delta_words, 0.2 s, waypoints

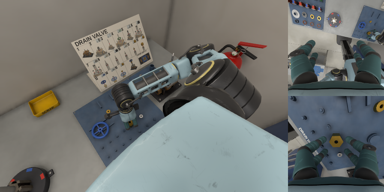R -72 614 246, 0 100 0, -38 0 92, 44, tips 19 -30 131, 19 30 131, -19 30 131, -19 -30 131. L -417 88 -50, 0 100 0, 61 0 79, 100, tips 19 58 131, 19 -58 131, -19 -58 131, -19 58 131. Base. Head -52 58. Camera 668, 0 85 53, 100 0 0

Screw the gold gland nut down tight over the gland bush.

R down 24 away 2 ccw 1 open 1t500500500i500500500m500500500r500501500 L right 0 close 1t500500500i500500500m500500500r500500500
